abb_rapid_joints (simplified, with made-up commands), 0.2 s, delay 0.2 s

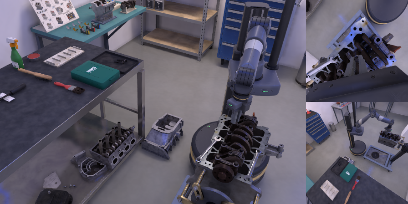R joints 14 55 44 0 82 -59, 651 -147 1017, 0 0 -100, -70 71 0, 13. Torso joints 530. Base. Camera 1714 -377 1864, -80 -10 -60, -14 99 2
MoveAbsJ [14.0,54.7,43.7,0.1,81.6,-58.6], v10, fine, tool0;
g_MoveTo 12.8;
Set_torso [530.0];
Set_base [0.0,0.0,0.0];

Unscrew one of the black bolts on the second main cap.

MoveAbsJ [14.1,54.7,43.7,0.0,81.7,-108.8], v10, fine, tool0;
g_MoveTo 0.0;
